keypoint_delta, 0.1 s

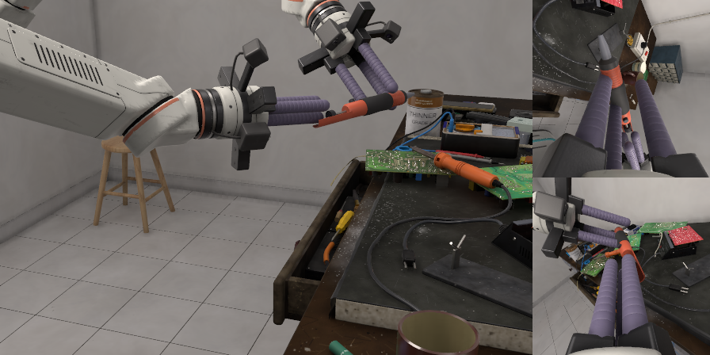R 71 196 849, 89 6 46, 43 -45 -78, 10. L 173 193 898, 43 60 -68, 31 -80 -51, 37. Camera 1347, 0 33 94, 100 0 0

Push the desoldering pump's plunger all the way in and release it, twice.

R518498512 L499500499495508503501493493
